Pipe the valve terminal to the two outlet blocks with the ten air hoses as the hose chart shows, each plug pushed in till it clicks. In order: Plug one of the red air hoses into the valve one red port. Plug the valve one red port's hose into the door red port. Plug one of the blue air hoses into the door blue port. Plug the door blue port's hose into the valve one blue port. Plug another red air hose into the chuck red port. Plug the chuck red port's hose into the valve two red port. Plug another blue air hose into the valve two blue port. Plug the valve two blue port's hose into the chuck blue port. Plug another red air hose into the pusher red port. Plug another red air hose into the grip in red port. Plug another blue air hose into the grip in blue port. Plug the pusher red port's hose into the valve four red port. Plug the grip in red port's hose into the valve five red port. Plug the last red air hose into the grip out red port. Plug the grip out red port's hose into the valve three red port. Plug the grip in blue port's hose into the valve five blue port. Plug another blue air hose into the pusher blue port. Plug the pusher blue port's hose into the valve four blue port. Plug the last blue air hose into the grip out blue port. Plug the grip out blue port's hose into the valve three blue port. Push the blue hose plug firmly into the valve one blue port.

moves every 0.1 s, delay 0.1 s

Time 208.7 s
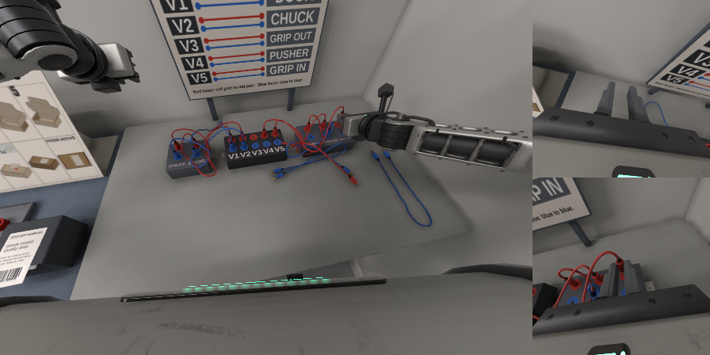C557 R560597368482547586598500520011e616544273 L415560356482564574597500523023e376523262 E497557

hold
hold
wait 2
R501502500501500500500
R501505501
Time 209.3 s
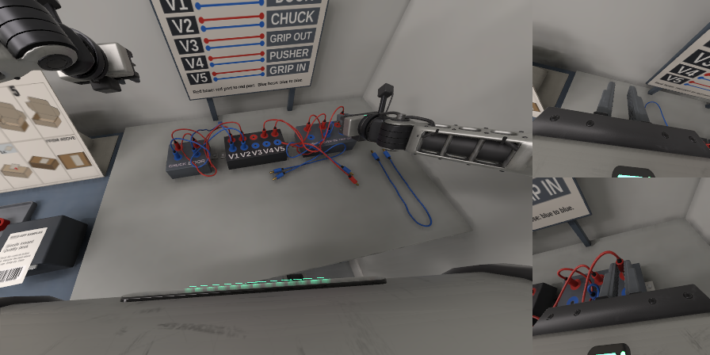C557 R560598368482547587598500520011e616544272 L415560356482564574597500523023e376523262 E497557

R501506501
R501505500
R500506499
R500506500
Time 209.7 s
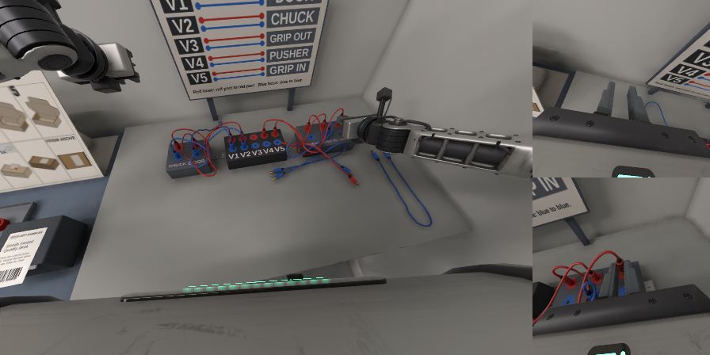C557 R560600368482547587598500520011e616545273 L415560356482564574597500523023e376523262 E497557

R500506500
R500506500500500499500
R500507500
R501508500
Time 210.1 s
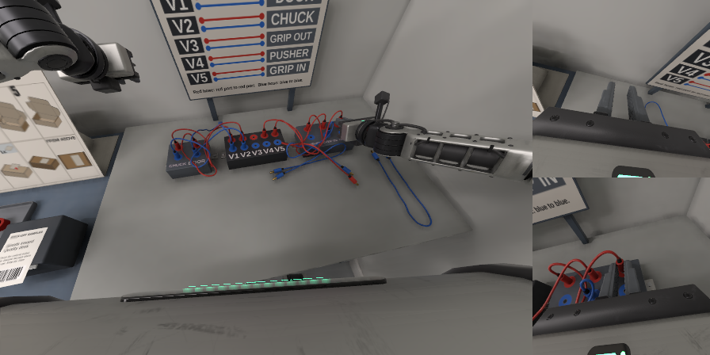C557 R560602368482546587598499520011e615547273 L415560356483564575597500523023e376523262 E497557

R501508500
R501510500
R501512500
R501514499
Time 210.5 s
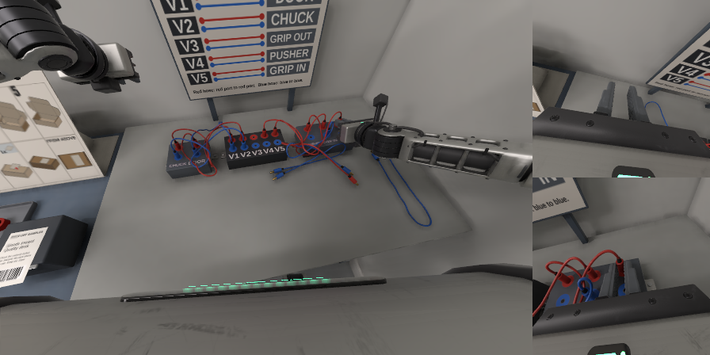C557 R560603369482545588598499520011e615548273 L415560356483564575597500523023e376523262 E497557

R501514499
R501514499
R500501501499500500500
R501501500498500500500
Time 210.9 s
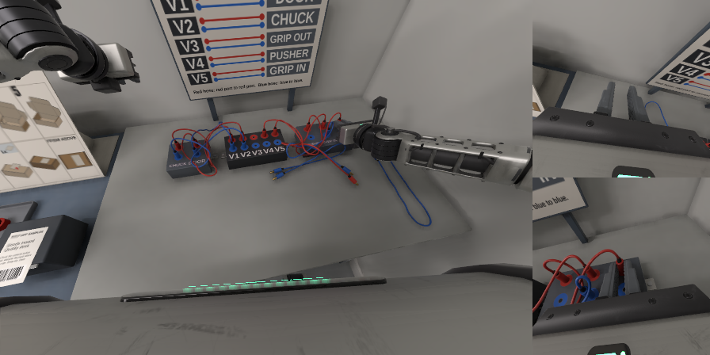C557 R560603369482544588598499520011e615549273 L415560356483564575597500523023e376523262 E497557

hold
hold
hold
hold
R500500499498501500500
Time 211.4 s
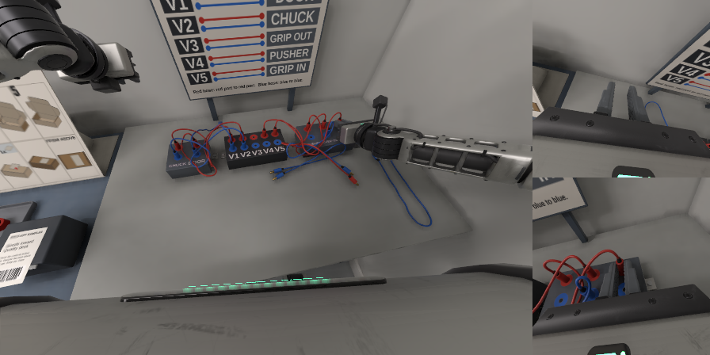C557 R560603368482545588598499521011e615548273 L415560356482564574597500523023e376523262 E497557

R500499499
hold
hold
hold
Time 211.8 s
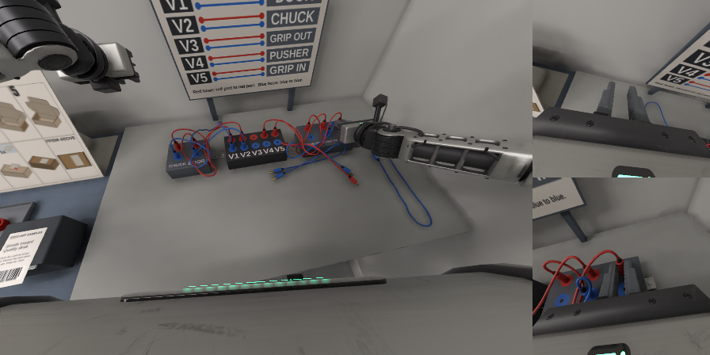C557 R560603368483546587598500520011e615548273 L415560356482564574597500523023e376523262 E497557

R500499499500500500515
R500499499500500500512
hold
hold
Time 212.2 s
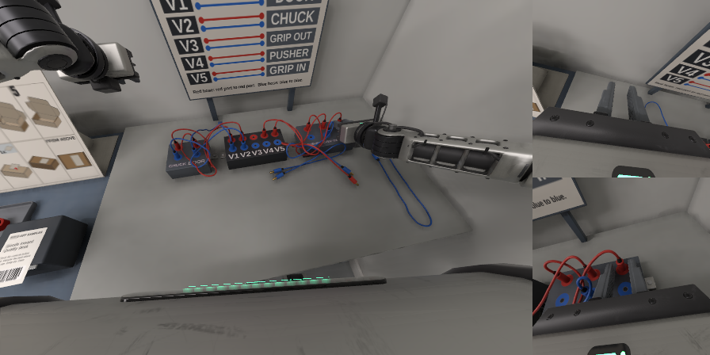C557 R560603368483546587598500520023e615547273 L415560356482564574597500523023e376523262 E497557

R501496494
R504488482
R506482472497499499500
R506481468492499498500
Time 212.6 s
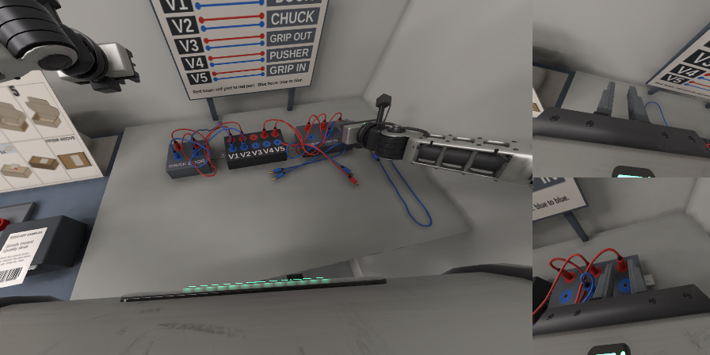C557 R561600363483547587598500520023e619543267 L415560356483564574597500523023e376523262 E497557

R506485471487499496500
R504493478481498494500
R503497482476498494500
R503498482473497493500
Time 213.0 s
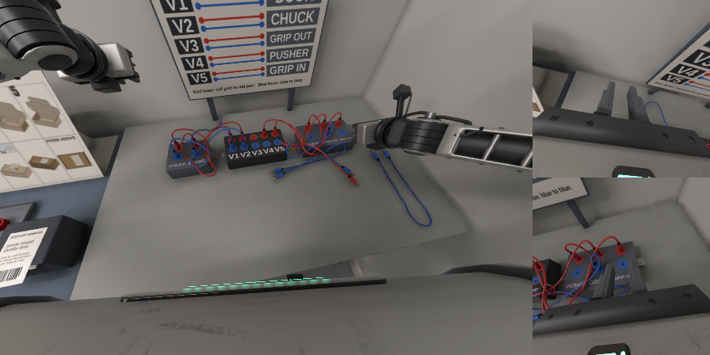C557 R564594350486570570597498522023e622534264 L415560356482564574597500523023e376523262 E497557

R503498480472497492500e495483515
R503497480471497491500e491485521
R504496480471497491500
R504495479472496490500
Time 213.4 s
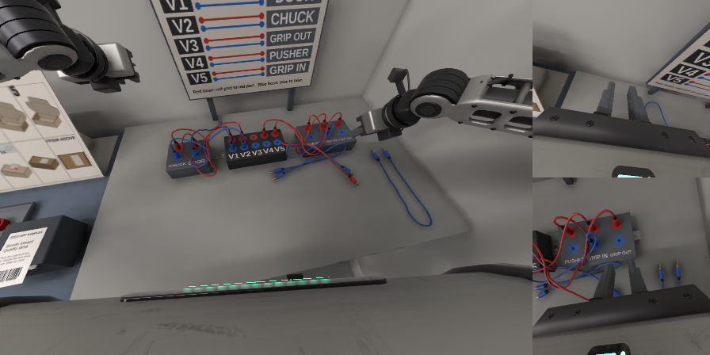C557 R565593341494594534596496528023e619529271 L415560356482564574597500523023e376523262 E497557

R504495478472496490500
R502496477472497489500
R500498475472497488500
R498501471473496487500e476493528
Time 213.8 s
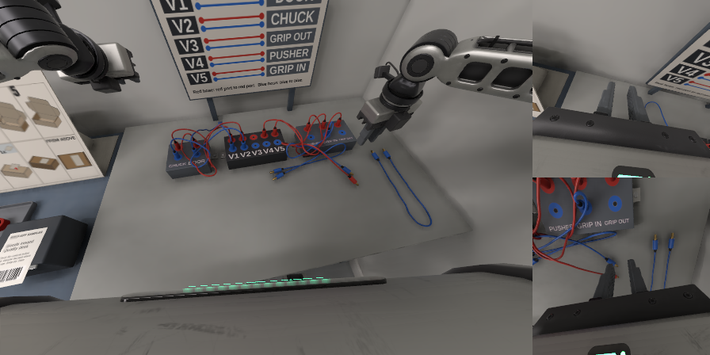C557 R566591331509599493593494535023e611526283 L415560356482564574597500523023e376523262 E497557

R496506469475495487500e475496527
R495513472480495487500e478503522
R495521478485495490500e479508519
R497523487491496494500e486510513
